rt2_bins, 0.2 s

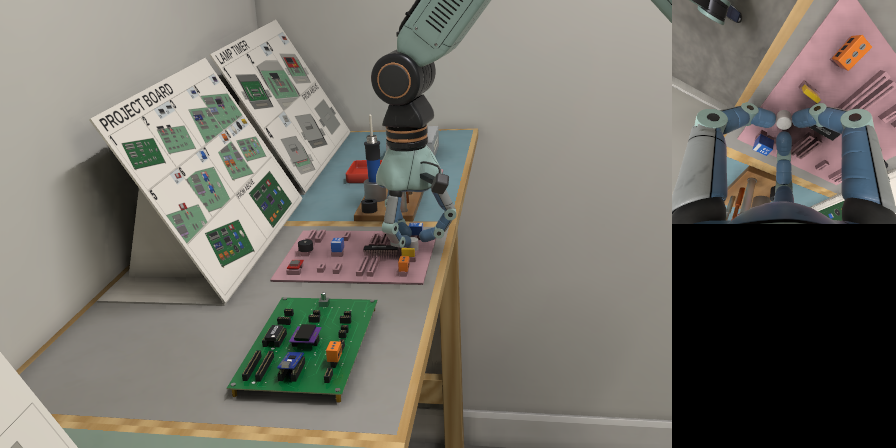R 428 -137 867, 0 0 -100, 100 0 0, 21, tips 0 -19 132, 16 10 133, -16 9 132. Camera 397 1049 1354, 11 -93 -36, -99 -9 -8

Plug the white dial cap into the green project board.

0 128 128 128 128 128 128 231 128 129 128 125 126 127 131 127 128
